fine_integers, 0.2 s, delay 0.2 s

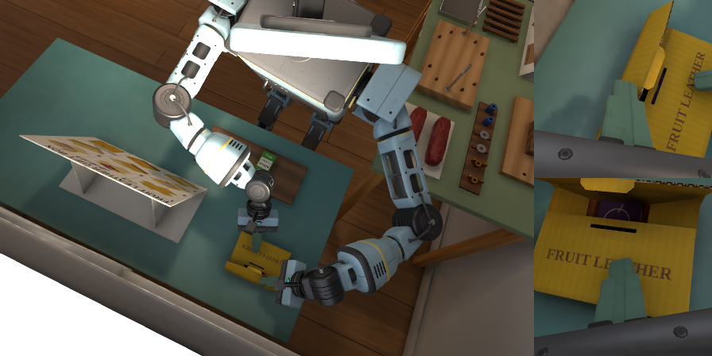R 540 168 49, 54 35 -77, 52 -85 -2, 0. L 612 243 80, 26 -60 -76, -93 -38 -2, 0. Base. Camera 730 220 1069, -36 -13 -93, -54 84 9
53973,16840,4915,-26769,-7432,-9661,0,61160,24280,8020,21866,-14852,8236,0,0,0,0

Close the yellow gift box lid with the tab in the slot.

54042,16677,3528,-26987,-7438,-9427,0,59698,24002,6443,21822,-14866,8126,0,-1,-8,0
